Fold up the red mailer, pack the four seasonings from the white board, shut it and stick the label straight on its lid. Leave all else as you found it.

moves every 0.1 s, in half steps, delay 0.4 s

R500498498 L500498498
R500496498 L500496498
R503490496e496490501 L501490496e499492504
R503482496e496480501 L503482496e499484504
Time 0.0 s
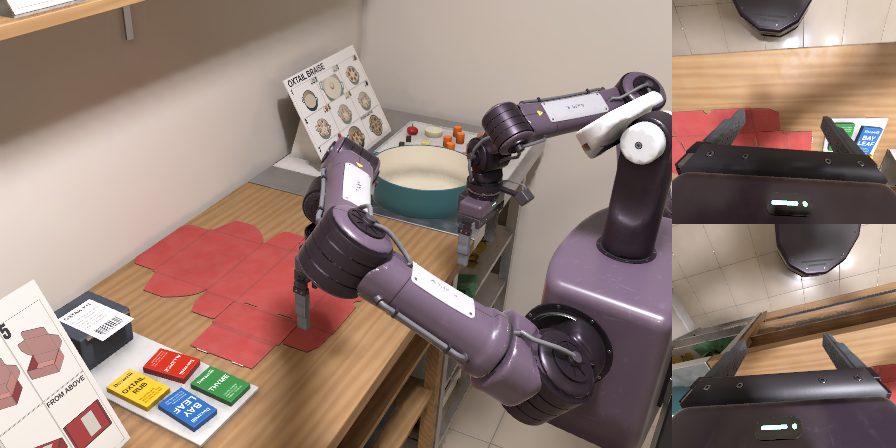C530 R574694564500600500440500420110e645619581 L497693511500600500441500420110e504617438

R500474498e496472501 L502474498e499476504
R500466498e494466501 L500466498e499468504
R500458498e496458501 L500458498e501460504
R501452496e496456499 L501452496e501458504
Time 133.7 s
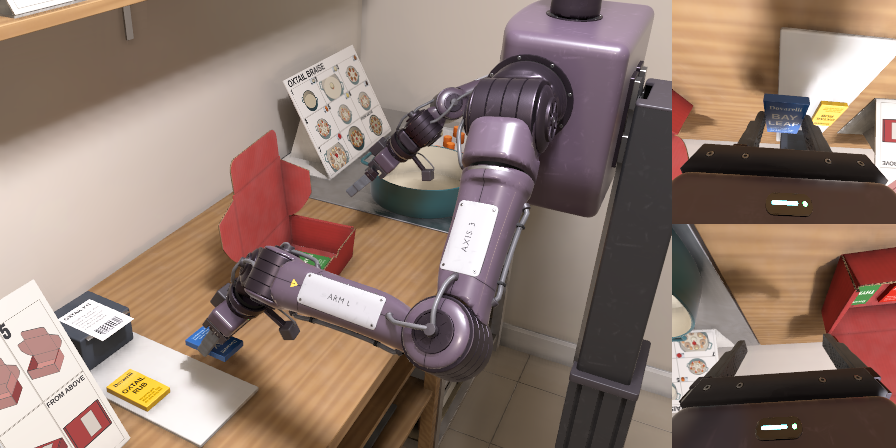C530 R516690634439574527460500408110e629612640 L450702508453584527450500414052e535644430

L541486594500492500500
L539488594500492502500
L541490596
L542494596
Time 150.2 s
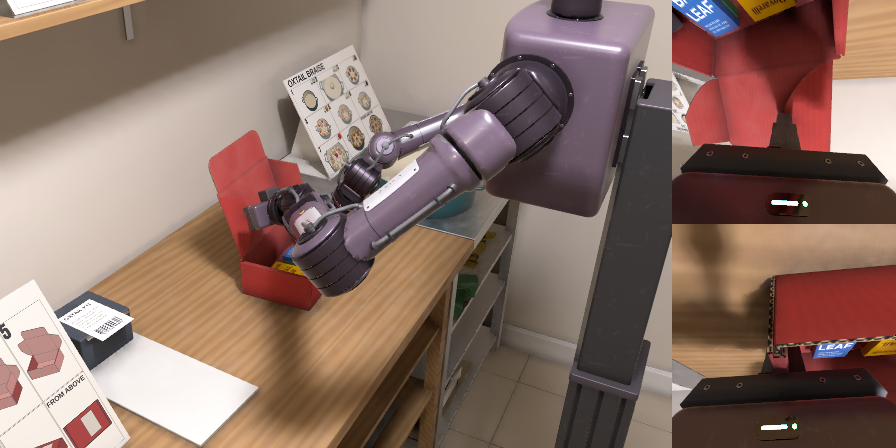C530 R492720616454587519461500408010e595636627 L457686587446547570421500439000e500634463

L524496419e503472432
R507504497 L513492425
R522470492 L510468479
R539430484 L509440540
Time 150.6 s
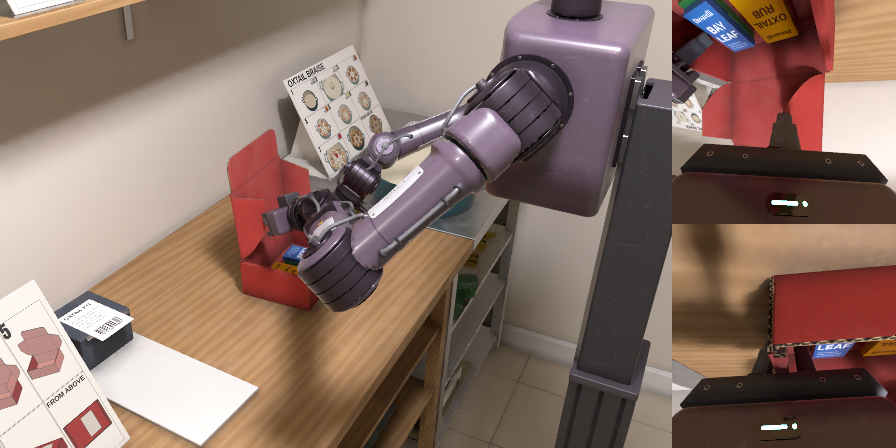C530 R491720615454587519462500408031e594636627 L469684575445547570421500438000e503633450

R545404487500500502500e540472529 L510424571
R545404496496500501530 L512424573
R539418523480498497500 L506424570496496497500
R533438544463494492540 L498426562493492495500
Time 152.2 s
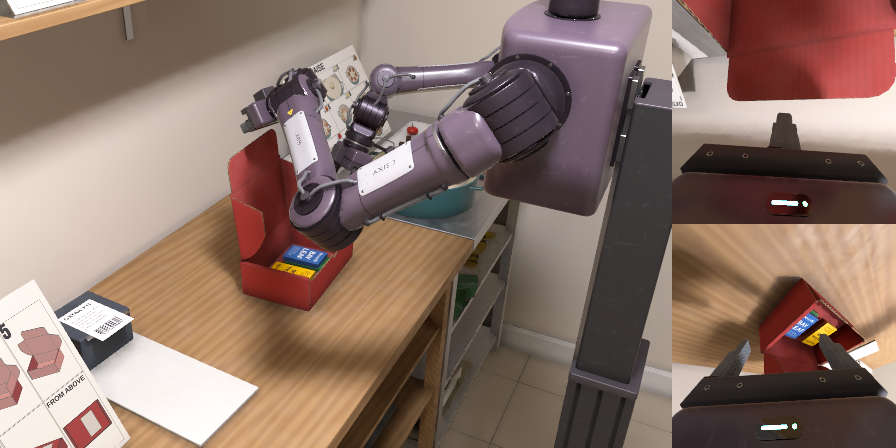C530 R500694618462587468542486411101e601622638 L454645605441558557430500428000e499631487

R490524490506448511500 L498500498
R489534492505460507500
R495522493503478505500
R501504496
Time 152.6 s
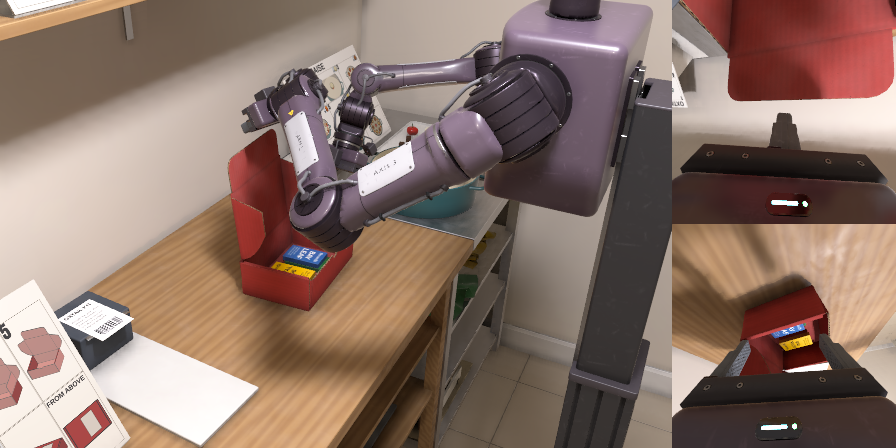C530 R497696616473585454584497446101e587619635 L455645605441557557430500428000e499631487

hold
hold
hold
hold
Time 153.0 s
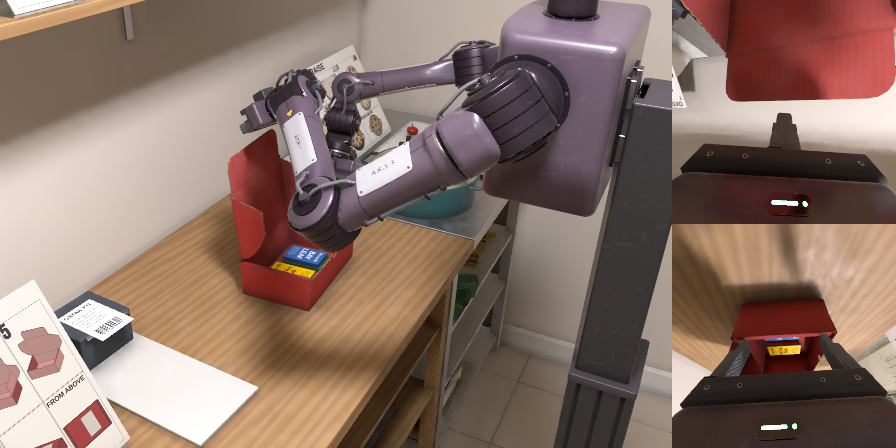C530 R495701615479585451593501463101e579618632 L454645605441557557430500428000e499631487

R499498494 L499498496
R501498492 L499498494
hold
hold
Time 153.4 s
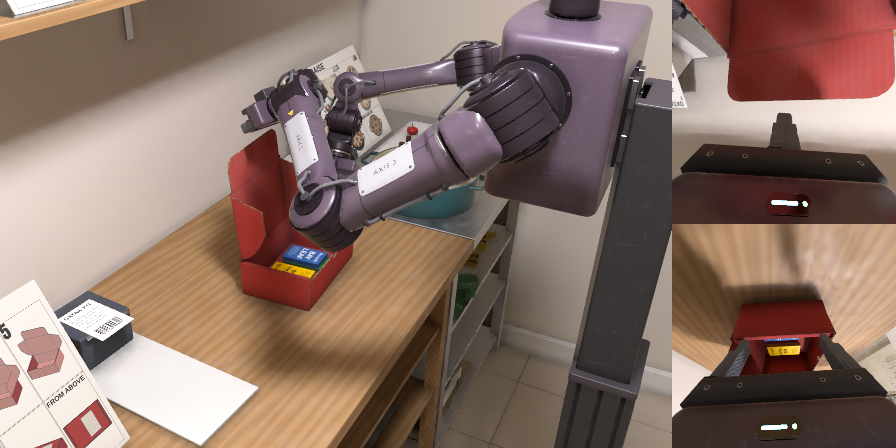C530 R496701616479585451593502462101e579618632 L454645605441557557430500428000e499631487

hold
R501498496
R501504496 L507512497
R500516498500502500500 L516532499500504500500
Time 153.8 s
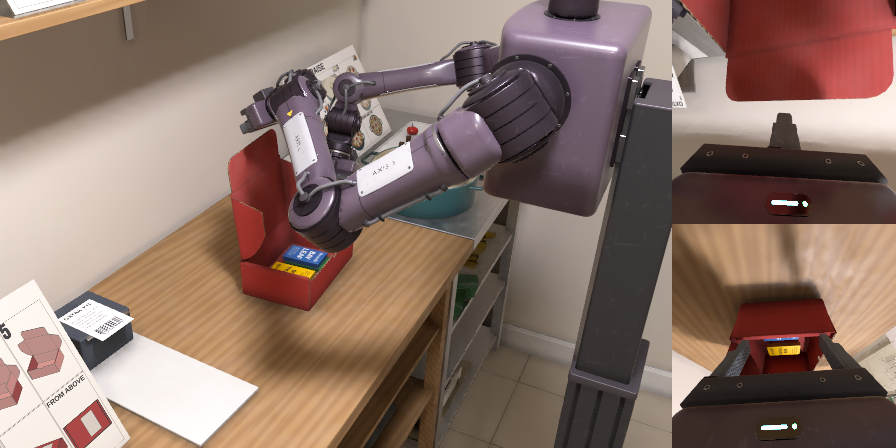C530 R495701615479585451593501462101e579619632 L454645605441557557430500428000e499631487

R502524498 L536536490
R503526496500504500500 L564518472
R503520496 L588514460e508518465
L594526459e506514465
L591538465e505510470
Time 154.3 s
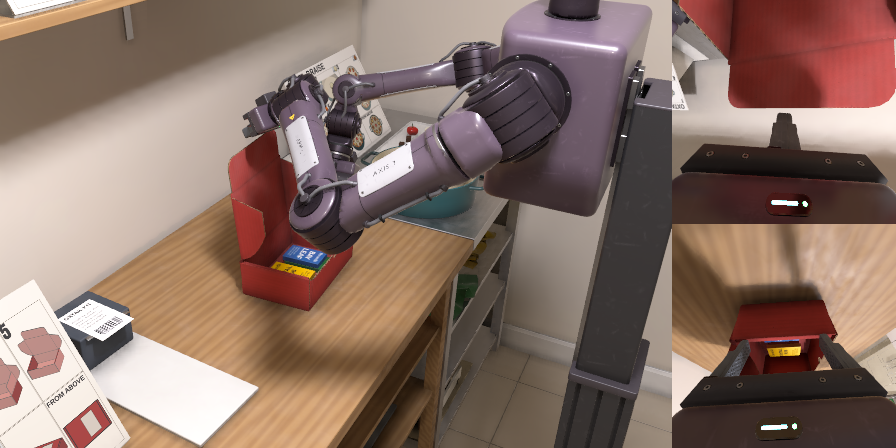C530 R495703615479585451592501462101e578619632 L456648605442557558429500429000e499632486

L592548471497502495500e502506478
L593560475493502495500e500500490
L589566479493500495500
L579568479493500493500
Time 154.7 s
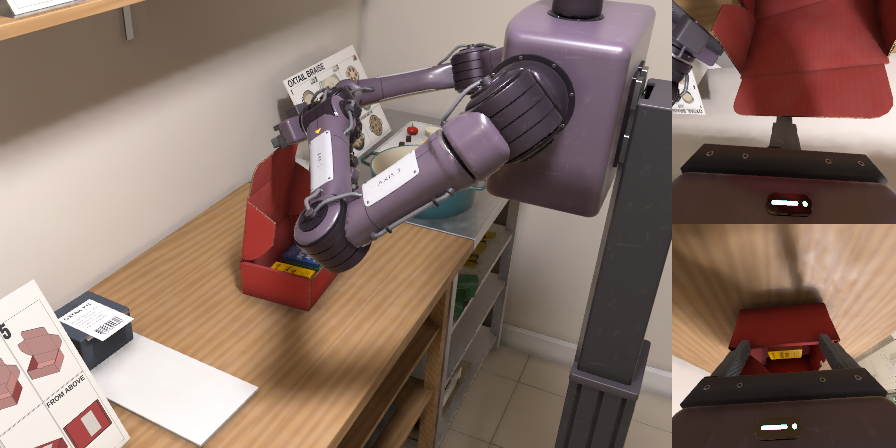C530 R495704615478584450592501460100e577620630 L473650598442556559429500429000e500635478

L569568475491500490500
L561572476490500490500
L555580485491500492500
L548586494493500493500
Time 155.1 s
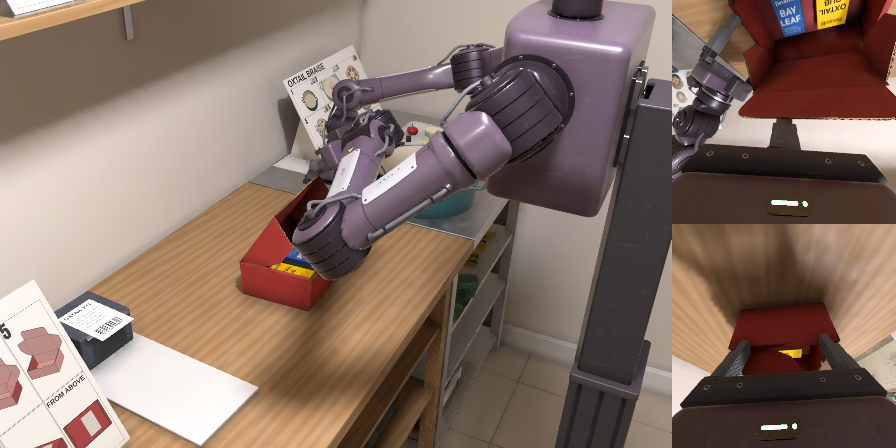C530 R495704615478584450592500460100e577620630 L494662592444560557429500430000e499634474

L538590500493500493500
L528592503e509506530
L518586503498502498500e505500531
L508562503e504502523
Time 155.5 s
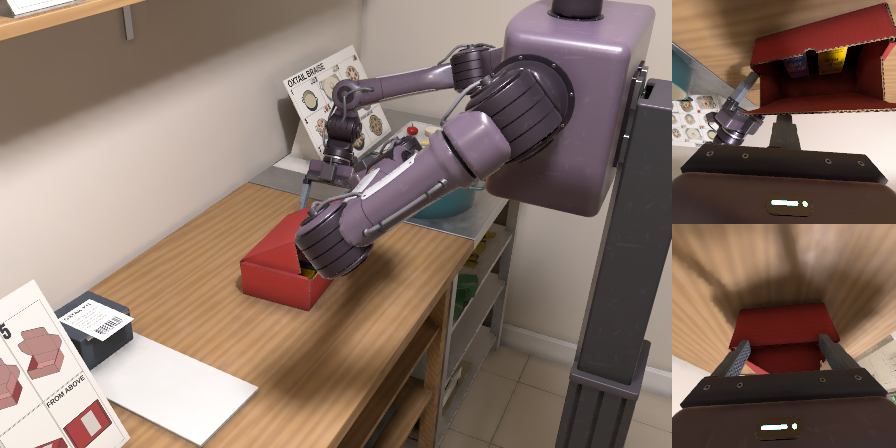C530 R495705615478584450592500460100e577620630 L507679588448567552429500430000e500635476

L504528501
hold
hold
hold
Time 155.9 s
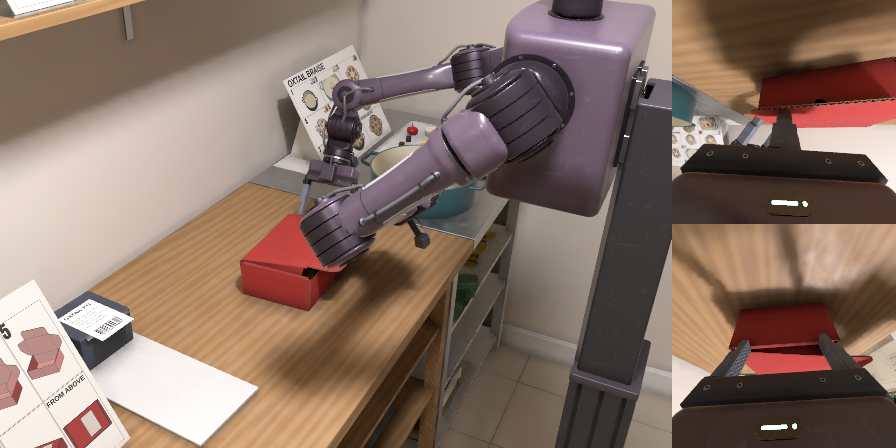C530 R495705615478584450592500460100e577620630 L514699589450570550429500430000e502636483

hold
L516520499494492485500
L531536499491484472500
L524538500492486466500
R500518498 L507532505493490460500
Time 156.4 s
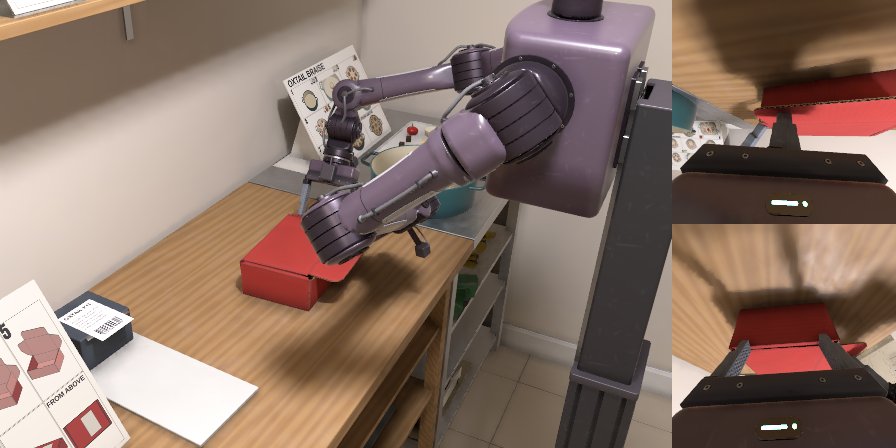C530 R495705615478584450592500460100e577620630 L515703589450571551429500430000e502636485

R498518500 L492524509495492459500
L484518511498492461500
L481514515500492464500e556524518
L479506517500494465500
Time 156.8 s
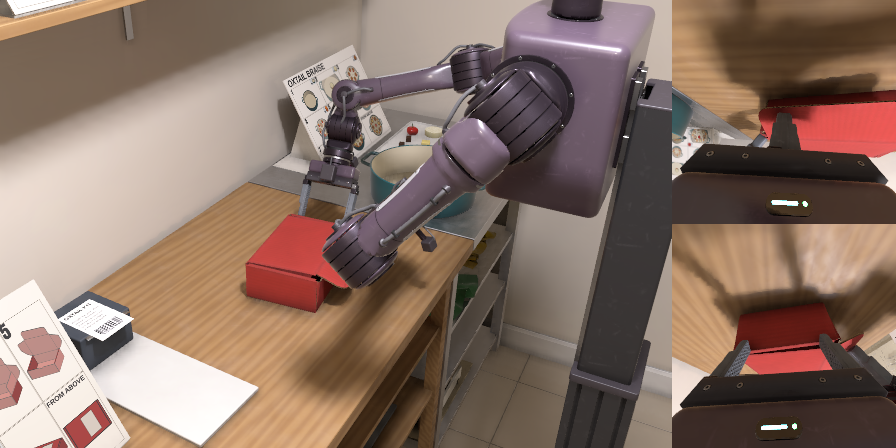C530 R495705615479584450592499460101e576620630 L518707590459580543436508424000e512646482

L481498515503498472500
L483488515505498481500
L482480513506498491500
L484474511
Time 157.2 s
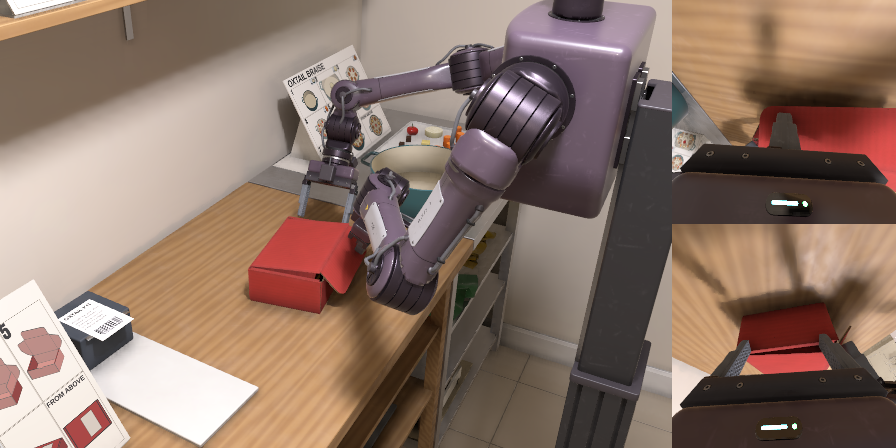C530 R495705615479584450592499460100e575620629 L515710591481590540445524420000e528655481

L484472509502500500500
L484470509
L486470508
L486470508
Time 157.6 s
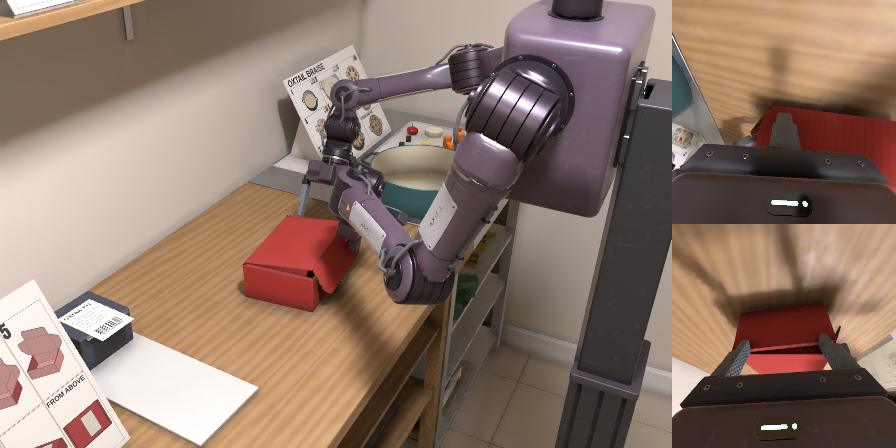C530 R495705615479584450592499460100e575620629 L513708593495591541451533419000e534657486

L484470509
L480472511
L480478513
L480486513
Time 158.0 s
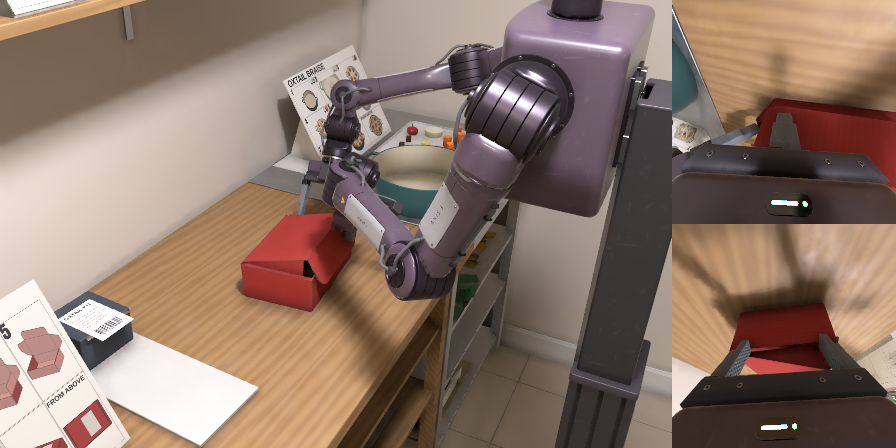C530 R495705615479584450592499460100e575620630 L510703594496591541451533419000e535656489

hold
L491496507
hold
L493496505
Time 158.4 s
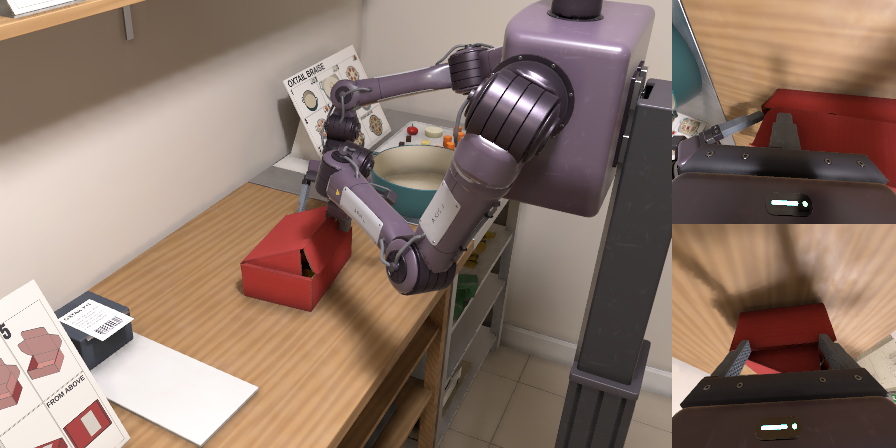C530 R495705615479584450592499460100e576620630 L507698596495591541451533419000e535655494

hold
L493494505
L497490504
L495484503
